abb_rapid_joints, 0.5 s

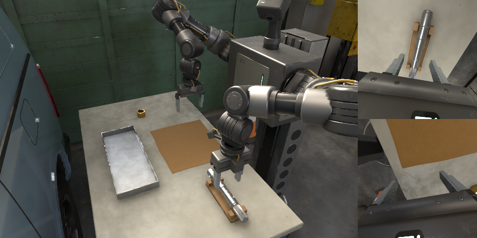R joints 127 17 -119 143 -53 9 120, 340 -157 78, 0 -1 -100, 100 -1 0, 110. L joints 125 49 -120 124 -75 16 70, 439 338 97, 0 0 -100, -100 1 0, 66. Torso joints 653. Base. Camera 785 787 690, -32 -77 -55, -92 39 -1
T_ROB_R: MoveAbsJ [126.7,17.5,-119.4,143.4,-53.0,8.6,120.1], vmax, fine, tool0;
T_ROB_R: g_MoveTo 110.0;
T_ROB_L: MoveAbsJ [124.7,49.0,-120.5,123.7,-74.9,16.4,70.4], vmax, fine, tool0;
T_ROB_L: g_MoveTo 65.6;
Set_torso [653.4];
Set_base [0.0,0.0,0.0];

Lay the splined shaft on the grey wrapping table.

T_ROB_R: MoveAbsJ [126.7,17.6,-119.4,143.5,-53.0,8.6,120.1], vmax, fine, tool0;
T_ROB_L: MoveAbsJ [117.2,49.3,-121.6,123.7,-71.7,8.8,70.4], vmax, fine, tool0;
T_ROB_L: g_MoveTo 59.6;
